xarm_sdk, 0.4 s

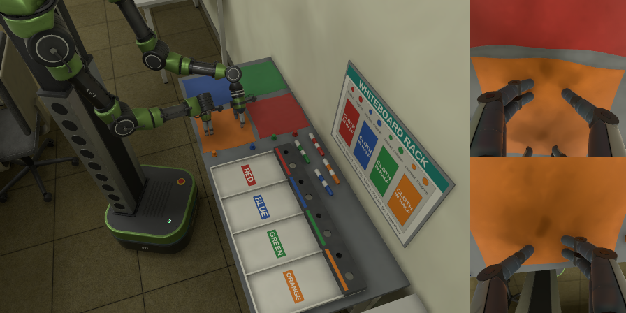R 383 107 20, 0 0 -100, 40 -92 0, 42, tips 0 -30 146, 12 29 147, -12 29 147. L 530 172 21, 0 0 -100, 40 -92 0, 42, tips 0 30 145, 12 -29 146, -12 -29 146. Base. Camera 752 -976 1227, -14 60 -78, 99 16 -6
right.set_servo_cartesian([383.0, 106.6, 19.9, 179.9, 0.0, 23.6])
right.set_gripper_position(283)
right.move_thumb(0.0, -30.3, 145.6)
right.move_index(11.5, 28.8, 146.8)
right.move_middle(-11.5, 28.8, 146.8)
left.set_servo_cartesian([529.7, 172.0, 20.9, -179.9, 0.0, 23.3])
left.set_gripper_position(285)
left.move_thumb(0.0, 30.3, 145.3)
left.move_index(11.5, -29.1, 146.5)
left.move_middle(-11.5, -29.1, 146.5)
base.move(0.0, 0.0, 0.0)

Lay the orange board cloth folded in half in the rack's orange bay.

right.set_servo_cartesian([382.6, 107.5, 7.4, 179.9, -0.1, 23.7])
right.set_gripper_position(285)
right.move_thumb(0.0, -29.8, 145.2)
right.move_index(11.5, 28.7, 146.7)
right.move_middle(-11.5, 28.7, 146.7)
left.set_servo_cartesian([529.8, 172.4, 8.7, -179.9, -0.1, 23.3])
left.set_gripper_position(286)
left.move_thumb(0.0, 30.4, 145.8)
left.move_index(11.5, -29.4, 146.5)
left.move_middle(-11.5, -29.4, 146.5)
base.move(0.1, -0.1, 0.0)
